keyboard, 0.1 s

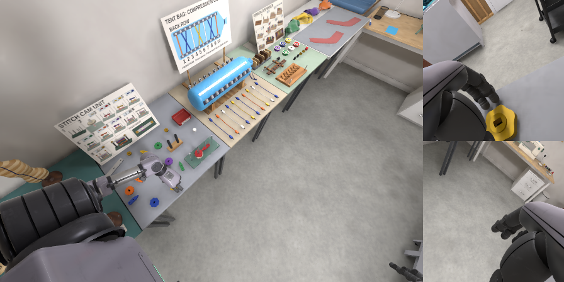R 509 588 -157, 0 100 0, 71 0 71, 96, tips 15 -12 123, 26 105 124, 5 106 125, -16 106 122, -40 102 103. L -209 882 190, -1 100 0, -82 -1 57, 57, tips 15 -11 124, 24 -83 125, 5 -83 125, -11 -40 66, -27 -38 60. Base. Head 45 62. Camera 899, 0 88 47, 100 0 0

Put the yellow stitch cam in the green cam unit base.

-
